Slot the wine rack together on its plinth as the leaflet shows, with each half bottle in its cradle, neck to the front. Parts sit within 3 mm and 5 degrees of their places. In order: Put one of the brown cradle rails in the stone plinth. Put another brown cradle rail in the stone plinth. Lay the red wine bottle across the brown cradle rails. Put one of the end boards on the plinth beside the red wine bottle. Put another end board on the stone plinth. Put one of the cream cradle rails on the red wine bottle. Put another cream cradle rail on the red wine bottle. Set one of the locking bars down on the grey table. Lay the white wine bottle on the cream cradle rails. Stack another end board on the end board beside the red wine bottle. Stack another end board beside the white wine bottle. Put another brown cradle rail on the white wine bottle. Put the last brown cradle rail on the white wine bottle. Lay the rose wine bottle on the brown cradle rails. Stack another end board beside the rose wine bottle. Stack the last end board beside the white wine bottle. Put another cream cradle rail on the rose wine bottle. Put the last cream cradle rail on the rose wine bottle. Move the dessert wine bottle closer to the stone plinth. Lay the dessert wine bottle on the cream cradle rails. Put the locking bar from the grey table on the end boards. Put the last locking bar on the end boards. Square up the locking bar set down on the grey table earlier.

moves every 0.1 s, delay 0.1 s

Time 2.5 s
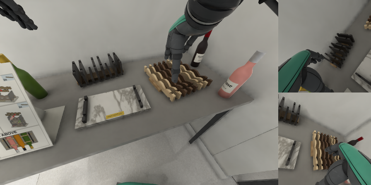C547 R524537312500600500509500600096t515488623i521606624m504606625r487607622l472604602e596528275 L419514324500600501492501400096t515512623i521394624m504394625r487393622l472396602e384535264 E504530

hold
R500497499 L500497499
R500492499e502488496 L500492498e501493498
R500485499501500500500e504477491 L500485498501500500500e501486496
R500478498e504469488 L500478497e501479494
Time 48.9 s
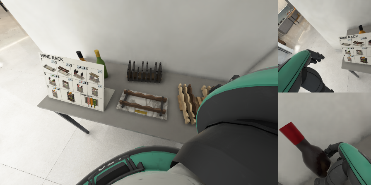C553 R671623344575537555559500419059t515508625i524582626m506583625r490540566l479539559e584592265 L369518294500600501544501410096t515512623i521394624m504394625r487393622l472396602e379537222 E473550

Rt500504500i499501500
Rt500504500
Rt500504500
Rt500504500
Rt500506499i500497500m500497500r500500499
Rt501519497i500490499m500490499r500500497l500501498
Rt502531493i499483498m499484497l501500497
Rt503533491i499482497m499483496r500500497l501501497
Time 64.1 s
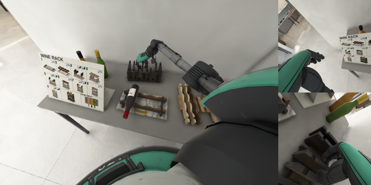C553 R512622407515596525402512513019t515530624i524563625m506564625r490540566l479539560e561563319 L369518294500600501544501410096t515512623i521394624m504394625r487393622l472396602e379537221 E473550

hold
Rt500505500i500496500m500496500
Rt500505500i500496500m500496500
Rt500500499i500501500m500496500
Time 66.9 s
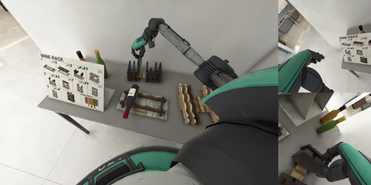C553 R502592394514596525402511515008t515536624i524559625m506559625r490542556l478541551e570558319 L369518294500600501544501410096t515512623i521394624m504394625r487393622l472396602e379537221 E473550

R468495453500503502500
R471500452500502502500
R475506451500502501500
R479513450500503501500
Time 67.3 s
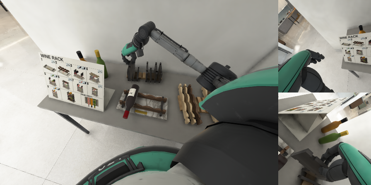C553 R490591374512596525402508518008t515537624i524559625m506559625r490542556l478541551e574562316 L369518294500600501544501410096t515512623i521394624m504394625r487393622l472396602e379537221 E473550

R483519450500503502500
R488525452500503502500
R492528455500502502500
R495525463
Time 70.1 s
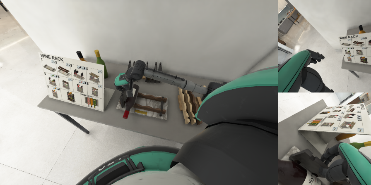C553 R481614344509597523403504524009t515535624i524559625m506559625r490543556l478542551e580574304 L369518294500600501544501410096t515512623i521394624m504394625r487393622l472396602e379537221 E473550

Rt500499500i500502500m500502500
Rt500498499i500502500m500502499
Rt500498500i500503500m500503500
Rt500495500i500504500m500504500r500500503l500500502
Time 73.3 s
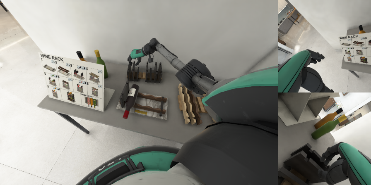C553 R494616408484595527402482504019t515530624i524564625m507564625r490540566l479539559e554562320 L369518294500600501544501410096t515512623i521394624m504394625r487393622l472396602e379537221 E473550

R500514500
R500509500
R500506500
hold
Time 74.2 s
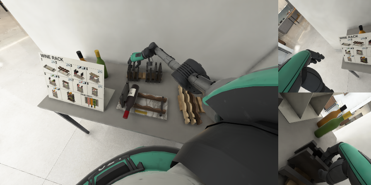C553 R494622408484595527402482505017t515531624i524563626m507563625r490540566l479539559e550562320 L369518294500600501544501410096t515512623i521394624m504394625r487393622l472396602e379537221 E473550

Rt500503500i500495500m500495500
Rt500501501i500495500m500495500
Rt500499500i500497500m500499500
Rt500505499i499498499m500499499
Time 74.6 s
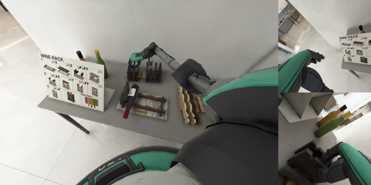C553 R494622408484595527402482505010t515533625i524557626m507557626r490540566l479539559e550562320 L369518294500600501544501410096t515512623i521394624m504394625r487393622l472396602e379537221 E473550

Rt501511496i499497498m499497498r500500497l500500498
Rt501513496i499496498m499496498l501500497
Ri499495498r500500497
R500497499i499494498m500494497r500500497l501501497
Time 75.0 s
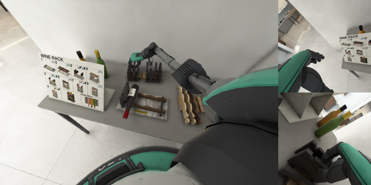C553 R494622408484595527402482505008t515534624i524557625m506557625r490540564l479539558e550562320 L369518294500600501544501410096t515512623i521394624m504394625r487393622l472396602e379537221 E473550

R500493499r500500497
R501486500r500500497l500500498
R501480501r500500497l500500498
R501473501
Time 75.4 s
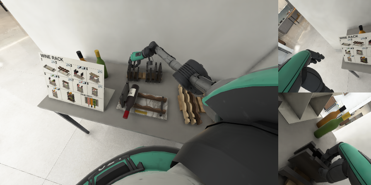C553 R494620408484595527402482504008t515534624i524557625m507557625r490540560l479540554e552563320 L369518294500600501544501410096t515512623i521394624m504394625r487393622l472396602e379537221 E473550

R500466500m499495498r500501498l500501498
R500462500
R500461499e514490504
R500464500r499501499l500501499
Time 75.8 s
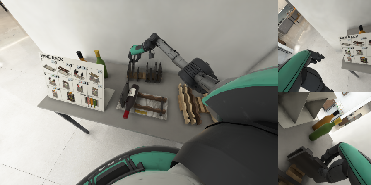C553 R494607408484595527402482504008t515534624i524557625m506557625r491541557l479541552e557561321 L369518294500600501544501410096t515512623i521394624m504394625r487393622l472396602e379537221 E473550

R500471500
R500481500
Rr500501499
R500497499
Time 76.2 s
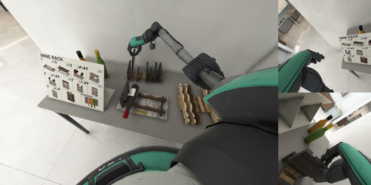C553 R494594408484595527402482504008t515534624i524557625m506557625r490542557l478542551e560557322 L369518294500600501544501410096t515512623i521394624m504394625r487393622l472396602e379537221 E473550

hold
R500499500
R500494494500500501500
R498482483499499503500
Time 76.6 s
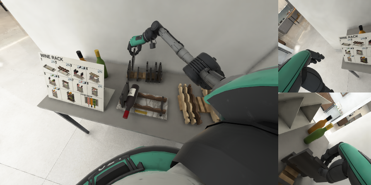C553 R494594408484595527402482504008t515534624i524557625m506557625r490542556l478542551e560557322 L369518294500600501544501410096t515512623i521394624m504394625r487393622l472396602e379537221 E473550

R497471473498498505500
R497465467497497506500
R499466462497497506500
R503470457496498507500
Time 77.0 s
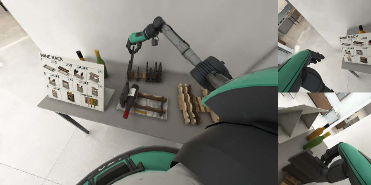C553 R493584398478594524403476502008t515534624i524557625m506557625r490542556l478542551e569559319 L369518294500600501544501410096t515512623i521394624m504394625r487393622l472396602e379537221 E473550

R511482455496499507500e542503479
R520496454497501506500
R527505455498502505500
R531508456498503503500
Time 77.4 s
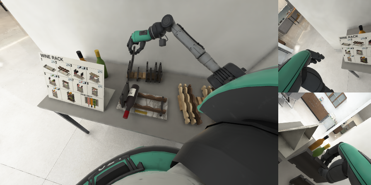C553 R497576380469593521405468502008t515534624i524557625m506557625r490542556l478542551e586560310 L369518294500600501544501410096t515512623i521394624m504394625r487393622l472396602e379537221 E473550

R529506463499503501500
R523504474499502500500
R518502482499502500500e527469483
R516501485500502499500e523464486
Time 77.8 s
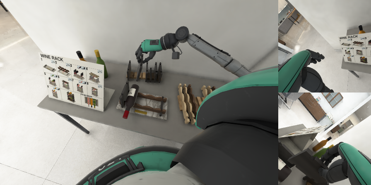C553 R507579365468592521406465506008t515534624i524557625m506557625r490542556l478542551e604554297 L369518294500600501544501410096t515512623i521394624m504394625r487393622l472396602e379537222 E473550

R515501485500502499500e518476484
R516503480500502499500e512505477
R523507475500502498500e508534465
R529511472500503497500e506541456
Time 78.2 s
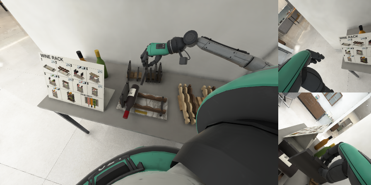C553 R514579357469592522406466509008t515534624i524557625m506557625r490542556l478542551e612546289 L369518294500600501544501410096t515512623i521394624m504394625r487393622l472396602e379537221 E473550

R532518470500504495500
R531526469501504493500
R529533469501503493500
R527536470500503493500
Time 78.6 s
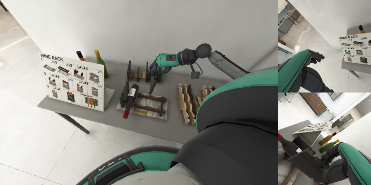C553 R526587345476594525405472514008t515534624i524557625m506557625r490542556l478542551e614561269 L369518294500600501544501410096t515512623i521394624m504394625r487393622l472396602e379537221 E473550

R526537472500503493500
R524535474501502493500
R520529478501502494500
R515521483500501495500
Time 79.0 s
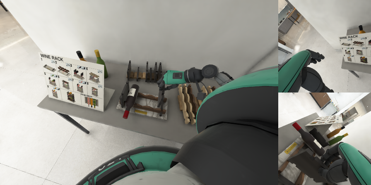C553 R538601334486595528404480518008t515534624i524557625m506557625r490542556l478542551e612565249 L369518294500600501544501410096t515512623i521394624m504394625r487393622l472396602e379537221 E473550

R508511491e502495488
hold
hold
hold
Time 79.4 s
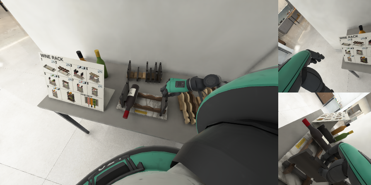C553 R542607329490595528403485519008t515534624i524557625m506557625r490542556l478542551e612564243 L369518294500600501544501410096t515512623i521394624m504394625r487393622l472396602e379537222 E473550

hold
hold
R500504500500501499500
R499509501501502498500
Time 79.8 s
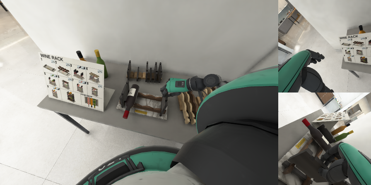C553 R542607329490596528403485519008t515534624i524557625m506557625r490542556l478542551e612564243 L369518294500600501544501410096t515512623i521394624m504394625r487393622l472396602e379537221 E473550

R499511501
R500510500
R500510499t500511497m500495498r500501500
R500508500
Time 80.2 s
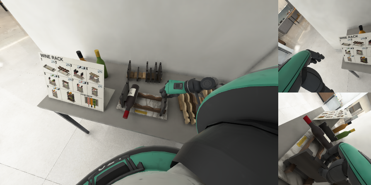C553 R542611330492595529403486520008t515534624i524557625m506557625r490542556l478542551e612565243 L369518294500600501544501410096t515512623i521394624m504394625r487393622l472396602e379537221 E473550

R501506500
R500503500
R500501500
hold
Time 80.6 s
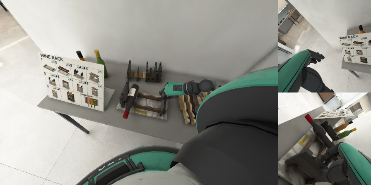C553 R542614330492595529403486520008t515534624i524557625m506557625r490543556l478542551e612565243 L369518294500600501544501410096t515512623i521394624m504394625r487393622l472396602e379537221 E473550

hold
Rt500509497i499495498m500496498
Rt500503499i500498499m500499499
Rt500499500i500501500m500501500
Rt500499500i500502500m500501500
Rt500498500i500502500m500502500
Rt500498500i500502500m500503500
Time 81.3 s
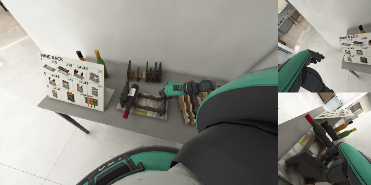C553 R542614330492595529403486520011t514532624i524559625m506559625r490543556l478542551e612565243 L369518294500600501544501410096t515512623i521394624m504394625r487393622l472396602e379537221 E473550

Rt500495500i500506500m500507500r500499501l500499501
Rt500497500r500500503l500500503
Rr500499504l500499503
Rm500501500l501497504
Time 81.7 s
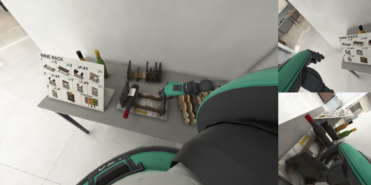C553 R542614330492595529403486520021t514528624i524564625m506565625r490543558l478541553e612565243 L369518294500600501544501410096t515512623i521394624m504394625r487393622l472396602e379537221 E473550

R500498500t501500500r500497504l501498504
R501486500r500498504l500500502
R505473500499500500500r500499505l500500503
R517467501498499500500t500505499i499498499m500497499r500500503e496505495
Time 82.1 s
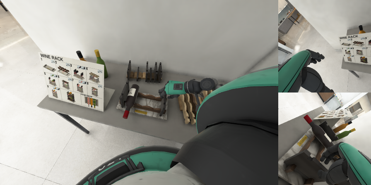C553 R542610330492595529403486520022t515528624i524565625m506566625r490540563l478539557e612565243 L369518294500600501544501410096t515512623i521394624m504394625r487393622l472396602e379537221 E473550

R530470503497498499500t500501500i500499500m500498500e495507494
R542481504496498499500t500503500i500499500m500498500
R548494504495498499500t501506499i500497500m500497499r500501498l500501498
R550507504494498500500t500499500i500500501m500501500r500500501l500500501
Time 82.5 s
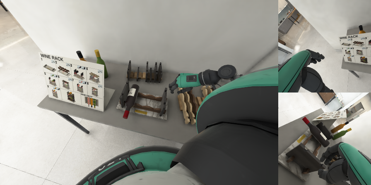C553 R556600331493597524402488519017t515531624i524563625m506563625r490540566l478539559e611566241 L369518294500600501544501410096t515512623i521394624m504394625r487393622l472396602e379537222 E473550

R549515504495498500500i500501500m500501500r500500501
R549519504495498499500
R548520504495498499500
R548520504495497499500e506494512
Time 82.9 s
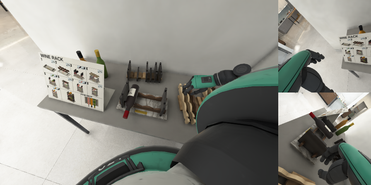C553 R576607332493598517402490517018t515530624i524564625m506563625r490540566l478539560e611565241 L369518294500600501544501410096t515512623i521394624m504394625r487393622l472396602e379537221 E473550

R548520504495498498500e507492514
R548519504496498498500
R548519504496498499500
R548519504495498499500
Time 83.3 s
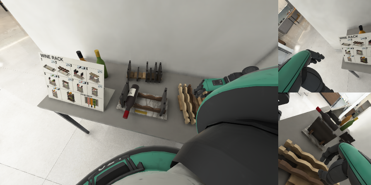C553 R596615333493599511401492514019t515530624i524564625m506563625r490540566l478539560e613563246 L369518294500600501544501410096t515512623i521394624m504394625r487393622l472396602e379537221 E473550

R547519504495498498500
R546518504496498498500
R544518504496498498500e503490531
R536515503497498499500e502490529
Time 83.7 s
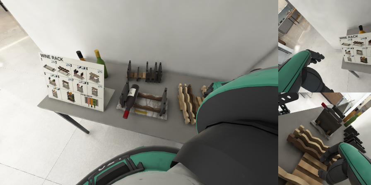C553 R616623334494600504401494511019t515530624i524564625m506563625r490540566l478539560e615562257 L369518294500600501544501410096t515512623i521394624m504394625r487393622l472396602e379537221 E473550

R527510503497499499500
R514505501
R505501501
hold
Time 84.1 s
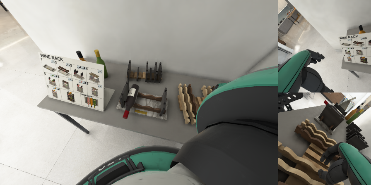C553 R626627335494600500401494510019t515530624i524564625m506563625r490540566l478539560e615558267 L369518294500600501544501410096t515512623i521394624m504394625r487393622l472396602e379537221 E473550

hold
hold
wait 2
R500501501
hold
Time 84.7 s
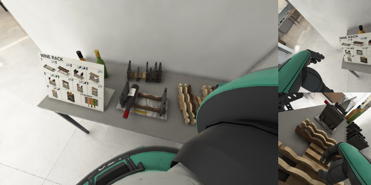C553 R626627335495600500401495510019t515530624i524564625m506563625r490540566l478539560e615558267 L369518294500600501544501410096t515512623i521394624m504394625r487393622l472396602e379537221 E473550

R500500500
hold
hold
R500505500
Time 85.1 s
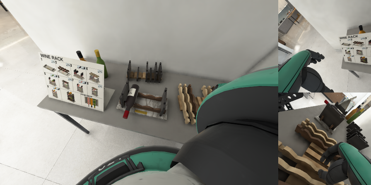C553 R626627335495600500401495510019t515530624i524564625m506563625r490540566l478539560e615559267 L369518294500600501544501410096t515512623i521394624m504394625r487393622l472396602e379537221 E473550

R500510500
R500513499
R500513499501500500500
R500514499
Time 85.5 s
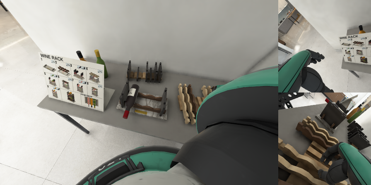C553 R626632335495600500401495510019t515530624i524564625m506563625r490540566l478539560e614560269 L369518294500600501544501410096t515512623i521394624m504394625r487393622l472396602e379537221 E473550

R500515500
R500513500
R500510500
R500506500
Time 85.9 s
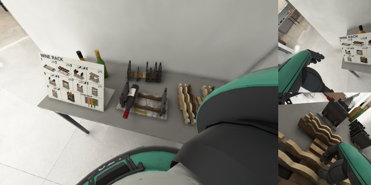C553 R626637335495600501401495510019t515530624i524564625m506563625r490540566l478539560e613562271 L369518294500600501544501410096t515512623i521394624m504394625r487393622l472396602e379537221 E473550

R500503500
R500501500
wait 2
Rt500502500i500498500m500498500
Rt500504500i500496500m500496500
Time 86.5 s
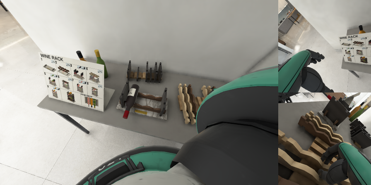C553 R626639335495600501401495510019t515530624i524564625m506563625r490540566l478539560e612563271 L369518294500600501544501410096t515512623i521394624m504394625r487393622l472396602e379537221 E473550

Rm500496500
Rt500503500i500496500m500496500
Rt500503500i500496500m500496500
Rt500503500i500496500m500501500
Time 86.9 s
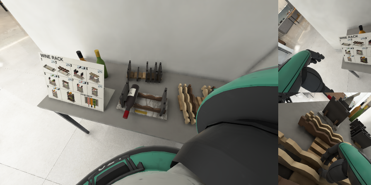C553 R626639335495600501401495510011t515534624i524559625m506559625r490540566l478539560e612563271 L369518294500600501544501410096t515512623i521394624m504394625r487393622l472396602e379537221 E473550

Rt500501500i499500500m500499500l501500499
Rt500506498i499498499m500497499r500500498l501501498
Rt501510497i499496498m500495498r500500497l501500497
Rt501510497i499495498r500500497l501500497
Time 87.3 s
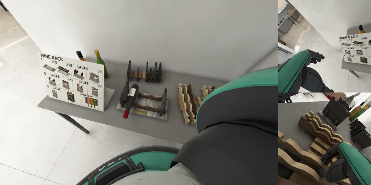C553 R626639335495600501401495510009t515535624i524559625m506559625r490540565l479539559e612563271 L369518294500600501544501410096t515512623i521394624m504394625r487393622l472396602e379537221 E473550

R500499500t501510497i499494498m499494498r500500497
R500494500r500500497l500500497
R500488500r500500497
R500480500r500500497l500500498
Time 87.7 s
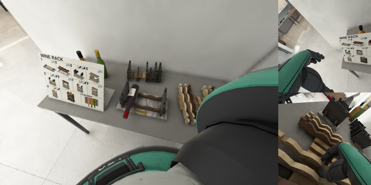C553 R626637335495600501401495510008t515535624i523558625m506558626r491540561l479539555e612562271 L369518294500600501544501410096t515512623i521394624m504394625r487393622l472396602e379537221 E473550

R500474500r500500497l500501498
R500471500
R500474500e506490492
R500484500r499501499l500501499e504492496
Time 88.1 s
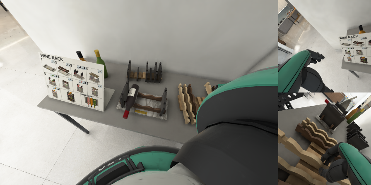C553 R626627335495600501401495510008t515535624i523558625m506558626r491540558l479540553e615559267 L369518294500600501544501410096t515512623i521394624m504394625r487393622l472396602e379537221 E473550

hold
hold
Rr500501499l500501499
R498498500500501500500
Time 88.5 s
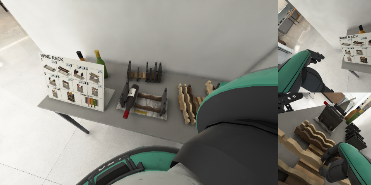C553 R626624335495600501401495510008t515535624i523558625m506558626r490541557l478541552e616558266 L369518294500600501544501410096t515512623i521394624m504394625r487393622l472396602e379537221 E473550

R486491501499506500500
R474483503499512500500r500502499
R465477504500516499500
R461475504500518499500
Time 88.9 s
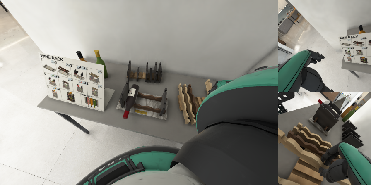C553 R619620336495600501402495522008t515535624i523558625m506558626r490542556l478542551e616559261 L369518294500600501544501410096t515512623i521394624m504394625r487393622l472396602e379537221 E473550

R460474504499519500500
R460474505499519500500e493512477
R460474505499519500500e492513481
R460474505500519500500e494508484
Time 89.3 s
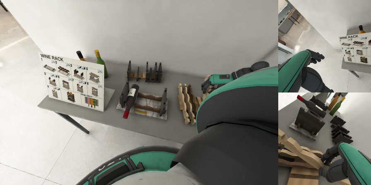C553 R602609338497600501412497547008t515535624i523558625m506558626r490543556l478542551e614562249 L369518294500600501544501410096t515512623i521394624m504394625r487393622l472396602e379537221 E473550

R460474505500519500500e498501487
R460475505499519500500e499500492
R459478505499519500500e494510498
R459481505499519499500e494511502
